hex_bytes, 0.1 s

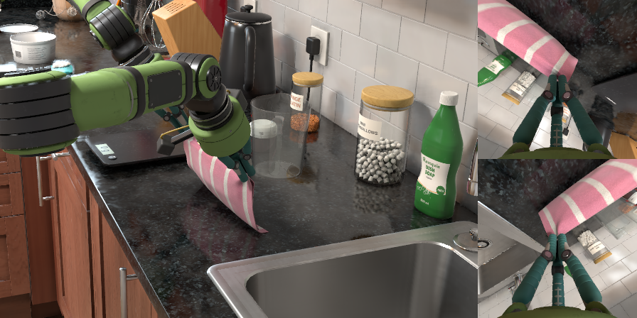R 25 475 1133, 35 81 46, -57 -21 79, 4. L -82 475 1327, 57 82 3, -82 57 11, 5. Camera 594, 1 37 93, 100 -3 0

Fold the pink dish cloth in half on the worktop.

8EF7F98267FF883825FFF86F8D28247918477DCF14
